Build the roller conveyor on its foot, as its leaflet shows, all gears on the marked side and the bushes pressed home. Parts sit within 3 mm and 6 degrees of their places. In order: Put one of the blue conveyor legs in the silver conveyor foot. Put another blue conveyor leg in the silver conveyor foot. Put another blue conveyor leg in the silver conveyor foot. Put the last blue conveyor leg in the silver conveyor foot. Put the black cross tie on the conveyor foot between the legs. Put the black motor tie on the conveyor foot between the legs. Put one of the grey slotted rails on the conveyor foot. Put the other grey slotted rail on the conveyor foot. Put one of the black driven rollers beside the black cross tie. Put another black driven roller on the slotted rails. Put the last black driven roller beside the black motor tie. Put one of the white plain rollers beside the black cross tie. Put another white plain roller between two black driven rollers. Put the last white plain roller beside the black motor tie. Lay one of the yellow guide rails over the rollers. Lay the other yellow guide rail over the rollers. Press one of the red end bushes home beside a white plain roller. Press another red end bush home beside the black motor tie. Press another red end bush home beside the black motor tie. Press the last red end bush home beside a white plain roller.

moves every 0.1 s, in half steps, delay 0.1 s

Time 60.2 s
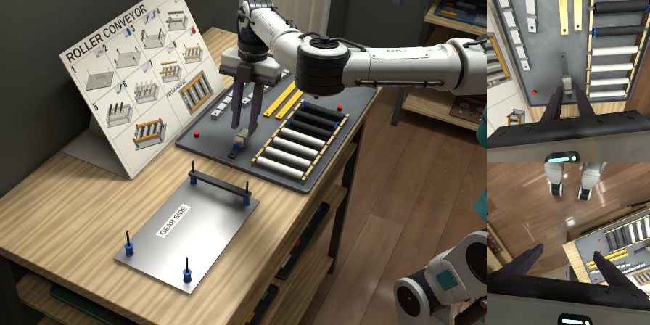C540 R608660598500600500414500449128e681604609 L505716537494598484592500462030e535637478

L497528497500502500500
L497534497
L499530498
L499518498
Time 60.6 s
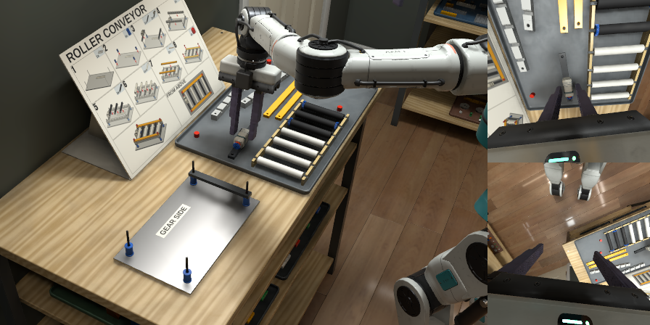C540 R608660598500600500414500449128e681604609 L505721537494598484592500461035e535639479

hold
hold
hold
L500500500500500500465
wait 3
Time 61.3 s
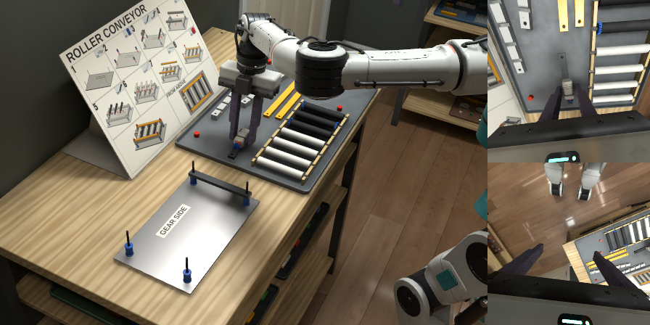C540 R608660598500600500414500449128e681604609 L505723536493598484592500461035e535639479

hold
hold
L500496500
L500484500
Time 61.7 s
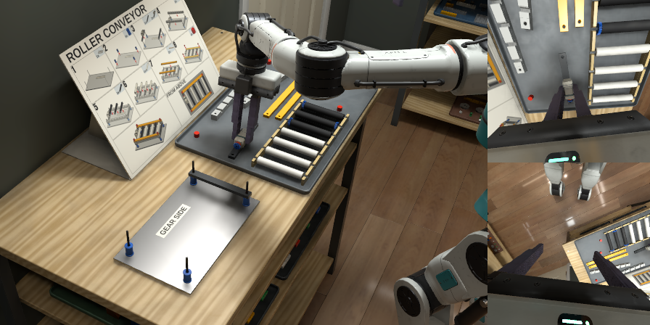C540 R608660598500600500414500449128e681604609 L505723536493598484592500461022e535639479

L500464500
L499440498
L490426476500508500500
L474428441500522500500
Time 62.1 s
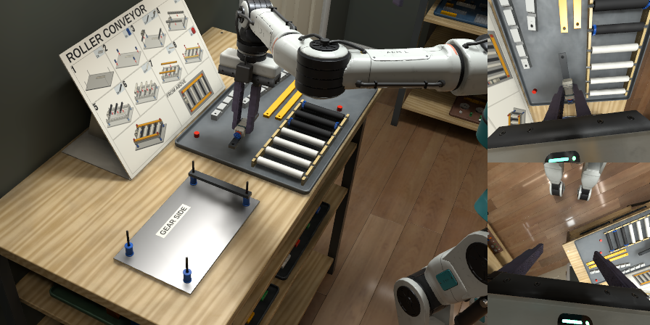C540 R608660598500600500414500449128e681604609 L505713536493598484592500460022e535638477

L459446410500540500500
L450470395500562500500
L445488388498576501500
L445496386498582501500
